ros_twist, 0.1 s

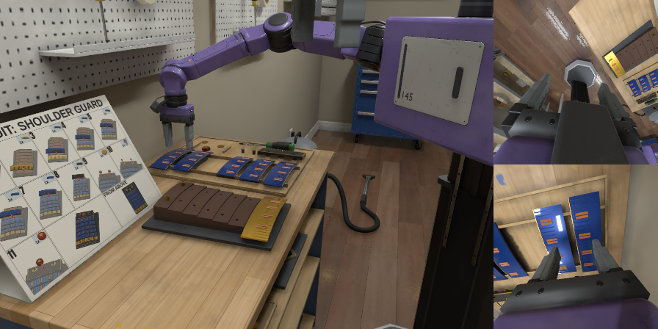R 531 -569 73, -1 1 -100, 75 -66 -1, 62. L 484 157 434, 0 0 -100, 0 -100 0, 94. Base. Camera 762 610 462, -34 -87 -36, -93 36 1

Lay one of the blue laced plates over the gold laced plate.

right_twist: {linear: {x: 0.035, y: -0.059, z: -0.066}, angular: {x: 0.00, y: 0.00, z: 0.00}}
right_gripper: {position: 0.062}
left_twist: {linear: {x: 0.000, y: 0.000, z: 0.000}, angular: {x: 0.00, y: 0.00, z: 0.00}}
left_gripper: {position: 0.094}
cmd_vel: {linear: {x: 0.000, y: 0.000}, angular: {z: 0.00}}
